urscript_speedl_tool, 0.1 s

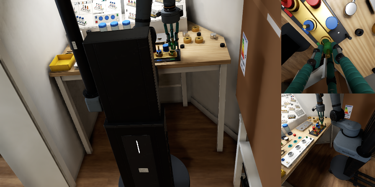R 80 714 1390, 0 100 0, 5 0 100, 29. Base. Camera 1632, -9 60 79, 99 15 0

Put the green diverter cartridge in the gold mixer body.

speedl(in_tool([0.018, -0.016, 0.030, -0.02, -0.01, 0.39]), a=5)
rq_move(207)
set_base([0.000, 0.000, 0.00])
